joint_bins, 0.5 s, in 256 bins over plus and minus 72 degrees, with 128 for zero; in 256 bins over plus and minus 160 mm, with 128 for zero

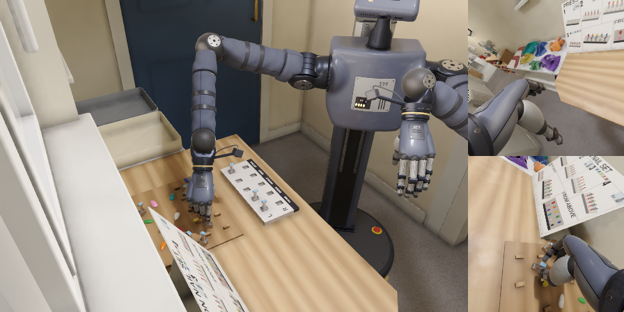R joints -36 115 3 98 102 -17 11, 525 -467 59, 0 0 -100, 99 12 0, 6, tips 15 32 123, 16 62 125, 7 44 63, -10 42 57, -22 41 51. L joints 82 15 -55 105 49 -115 66, 528 23 276, 0 0 -100, -100 0 0, 96, tips 15 12 123, 21 -106 124, 4 -106 125, -13 -107 122, -28 -104 102. Torso joints 631. Base. Camera 1306 -228 873, -79 -16 -59, -18 98 -2

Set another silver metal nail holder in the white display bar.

137 124 128 129 131 119 122 32 128 126 129 127 131 129 128 128 133 128 127 134 128 127 133 128 128 128 128 128 128 128 255 128 128 128 128 128 128 128 128 128 128 128 128 128 128 128 128 128 128 128
